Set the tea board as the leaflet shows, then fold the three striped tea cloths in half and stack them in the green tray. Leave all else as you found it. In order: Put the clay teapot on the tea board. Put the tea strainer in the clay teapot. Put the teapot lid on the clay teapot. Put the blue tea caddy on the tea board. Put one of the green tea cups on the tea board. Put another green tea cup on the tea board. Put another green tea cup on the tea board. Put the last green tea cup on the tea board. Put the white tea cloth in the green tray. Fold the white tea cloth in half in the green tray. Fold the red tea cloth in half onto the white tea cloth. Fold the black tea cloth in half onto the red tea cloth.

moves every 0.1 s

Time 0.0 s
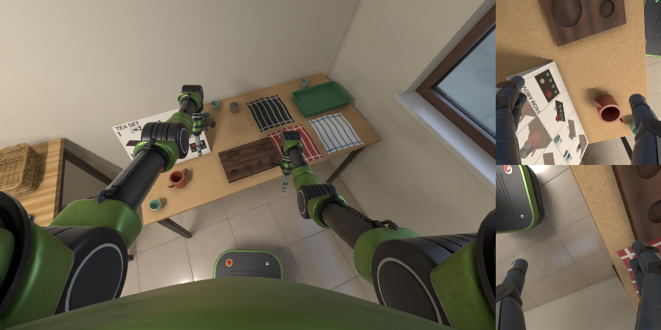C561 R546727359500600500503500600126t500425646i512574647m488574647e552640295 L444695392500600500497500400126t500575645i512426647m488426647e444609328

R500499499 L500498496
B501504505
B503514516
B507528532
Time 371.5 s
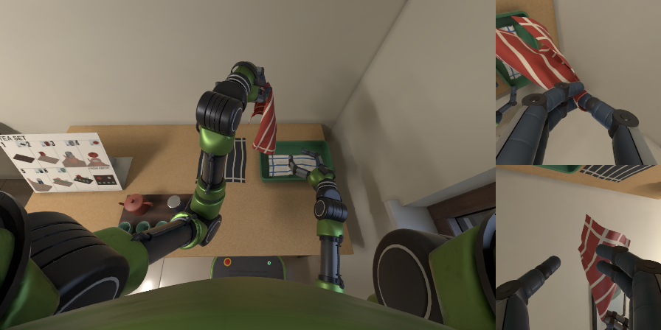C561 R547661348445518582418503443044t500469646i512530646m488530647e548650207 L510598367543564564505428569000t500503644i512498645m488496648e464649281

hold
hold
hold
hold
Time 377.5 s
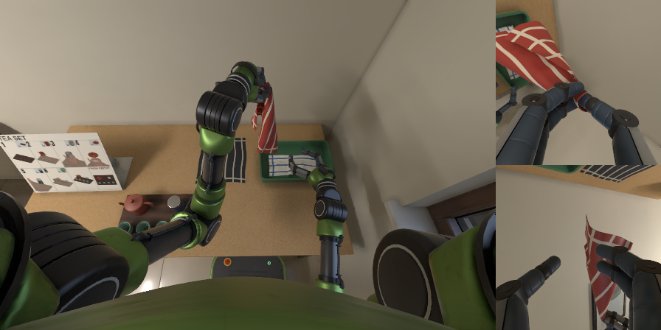C561 R547661348445518582418504443044t500469646i512530646m488530647e548650207 L510598367543564564505428569000t500503644i512498645m488496648e464649281

hold
hold
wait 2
R498499499 L500499500
R497500499500501500500t500501500 L500499501500499500500
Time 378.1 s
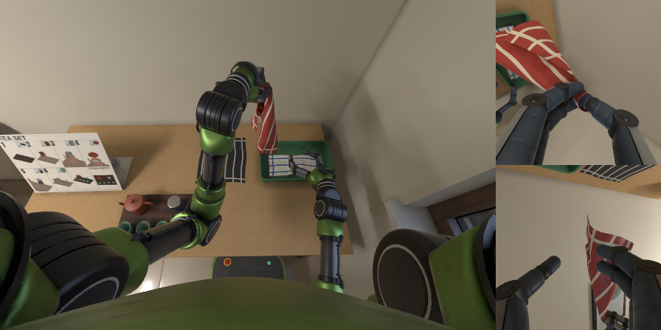C561 R547661348445518582418504443044t500469646i512530646m488530647e548650207 L510598367543564564505428569000t500503644i512498645m488496648e464649281

R495501499500502500500 L501499503500497500500
R493501500499503500500t500502500i500499500m500499500 L501499504500495500500
R490502500499504500500t500501500 L502499507500493500500
R488501501499505499500t500501500 L502499509500492500500
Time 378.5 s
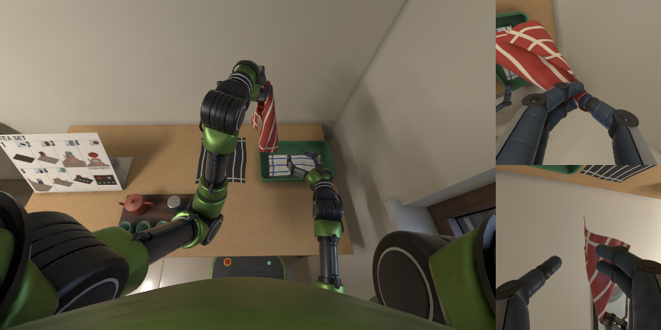C561 R545661348447518583416503446042t500470646i512529646m488530647e551649206 L510598369540564565502428570000t500503644i512498645m488496648e465648282

R487502501499505499500m500499500 L502499511500491501500
R487500502500506499500t500501500 L503500511500490501500
R486500502500506500500i500499500m500499500 L503499512501490500500
R486499503500507500500i500500501 L503500512501489500500
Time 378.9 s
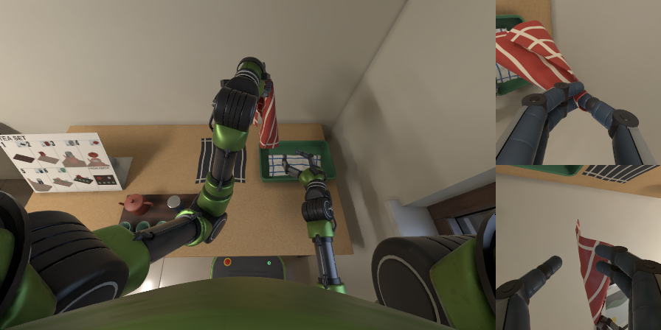C561 R541662349452520586413503451041t500471646i512529646m488529647e557649206 L511598373533565569495428570000t500503644i512498645m488496648e468647283

R486499503500507499500t500504499i500497500m500497500 L503499512501489500500
R487499504500506499500t500501500i500499500m500499500 L503499511500489500500
R487499505501504500500i500498500m500499500 L503498509500491500500
R488499506503502502500 L503499507500492500500
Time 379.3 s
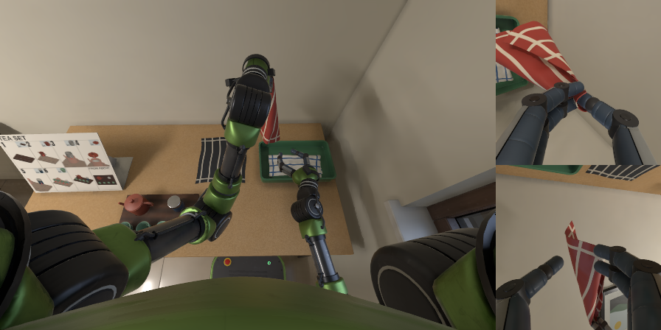C561 R537662350458520589410504457038t500472646i512527647m488527647e563650209 L512598377525564572487428568000t500503644i512498645m488496648e472645284

R489498507506500504500 L502499506500494500500
R490498508507499505500t500501500 L501499505500495500500
R490497509508498505500m500499500 L501499504500495500500
R490497509509497505500i500499500 L501500504500495500500
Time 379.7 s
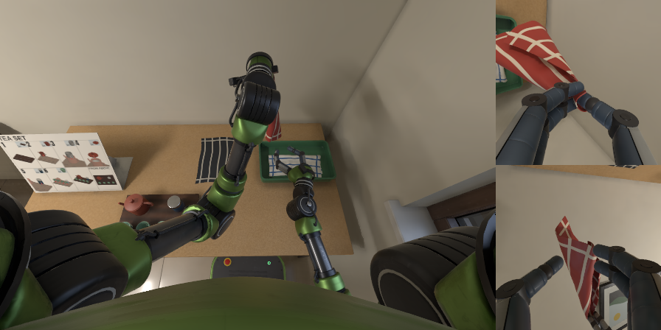C561 R533662353457512590410502457037t500473646i512526647m488527647e564652212 L513598380520564574483428567000t500503644i512498645m488496648e474644285

R491496510509497505500 L501499504500496500500
R491497510509497505500t500501500 L501499504500496500500
R491496511509497505500m500499500 L501499504500496500500
R491497510508497505500i500499500 L501499503501496500500
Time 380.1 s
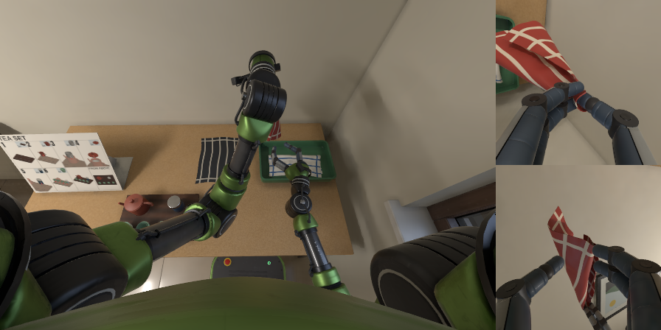C561 R531660357454500589411501454035t500473646i512526647m488526647e562653216 L513598381516565575480428567000t500503644i512498645m488496648e475643286

R491496511508497505500m500499500 L502499503501496500500
R491496510508497505500t500501500 L502499503500496500500
R492496510509497505500m500499500 L501499503500496500500
R492497510508497505500 L501499503500496500500
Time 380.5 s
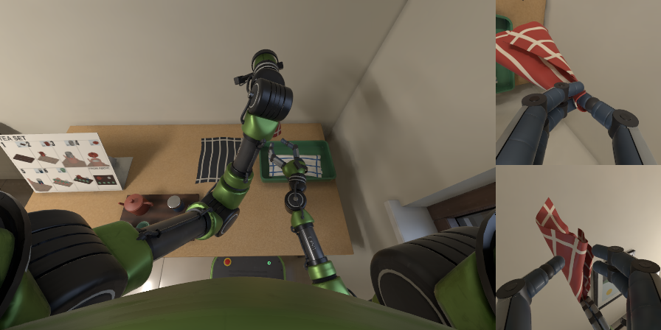C561 R528659360452490587413501451034t500474646i512525647m488525647e561654220 L514598383513564575477428565000t500503644i512498645m488497648e477642287

R493497509508497505500 L501500503500496500500
R493496508507497504500i500499500m500499500 L501499502500496500500
R493497507506498504500 L500499502
R494497506505498503500 L500499501500497500500
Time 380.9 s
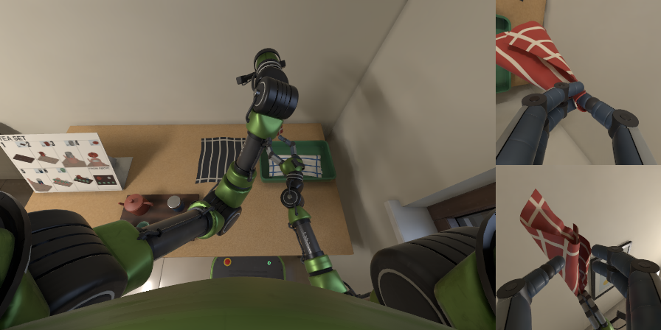C561 R526658363450480584414500449033t500475646i512524647m488524647e560655224 L514598384510564576474428564000t500503644i512498645m488497648e478641287

R495498505504498503500 L500499501
R496498503504498502500 L500499500500498500500
R497498502 L500499500
R497499502
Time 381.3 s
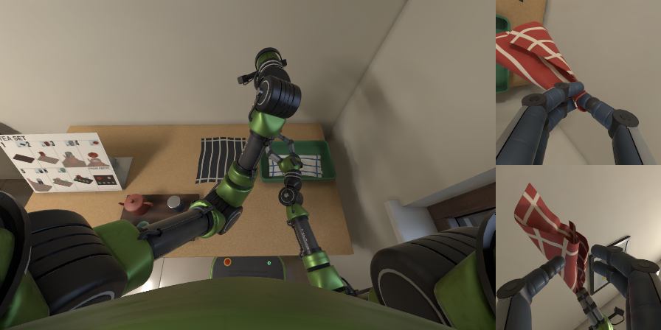C561 R524657365449475582415500447032t500475646i512524647m488524646e559656227 L514598384508564576473428564000t500503644i512498645m488497648e479641288

R498499501501500501500
hold
hold
hold
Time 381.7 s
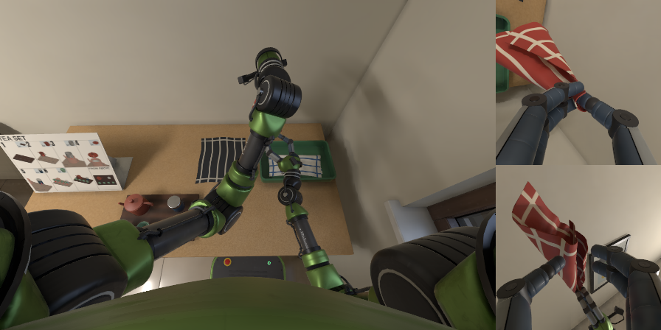C561 R524657365449474582415500447032t500475646i512524647m488524646e559656228 L515598385508565576473428564000t500503644i512498645m488497648e479641288

hold
hold
hold
hold
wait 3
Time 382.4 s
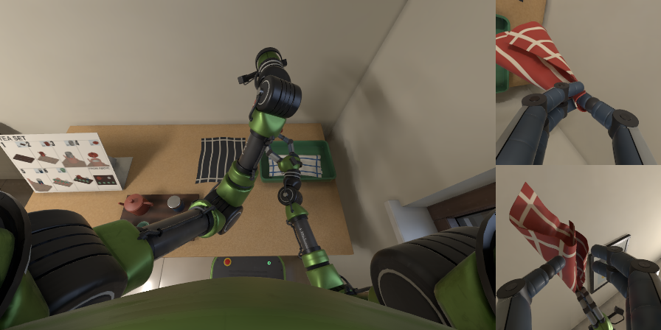C561 R524657365449474582415500447032t500475646i512524647m488524646e559656228 L515598385508565576473428564000t500503644i512498645m488497648e479641288

hold
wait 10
R499498498500500499500
R498497497
R498494496499500499500
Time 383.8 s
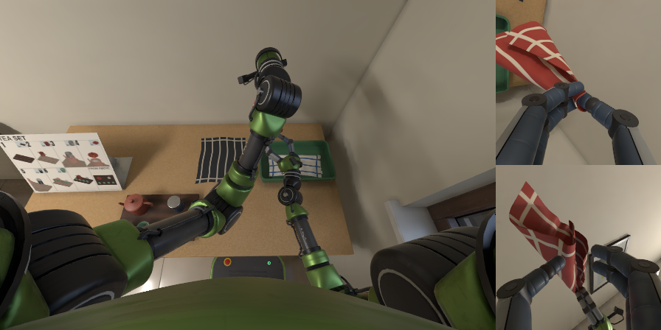C561 R524657365449474582415500447032t500475646i512524647m488524646e559656228 L515598385508565576473428564000t500503644i512498645m488497648e479641288

R497492495498500499500 L498499498
R496490493497501499500
R495489492497501498500t500501500
R495486491497501498500 L499499499
